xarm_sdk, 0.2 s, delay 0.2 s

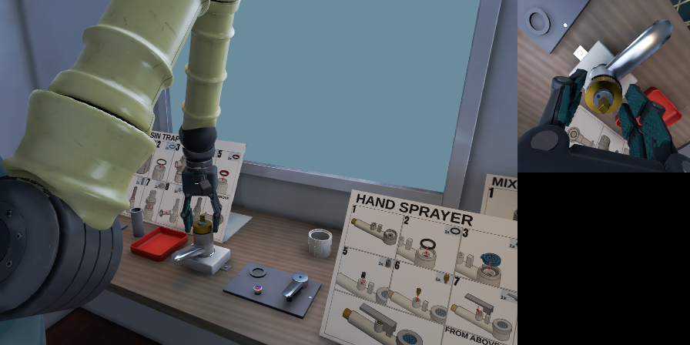R 591 -207 117, 0 0 -100, -19 98 0, 56. Base. Camera -213 -502 556, 93 17 -34, 18 -98 1
arm.set_servo_cartesian([590.6, -207.3, 117.0, 180.0, 0.0, -169.1])
arm.set_gripper_position(428)
base.move(0.0, 0.0, 0.0)

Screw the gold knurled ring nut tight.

arm.set_servo_cartesian([590.9, -207.4, 117.4, 180.0, 0.0, -119.6])
base.move(0.1, 0.0, 0.0)
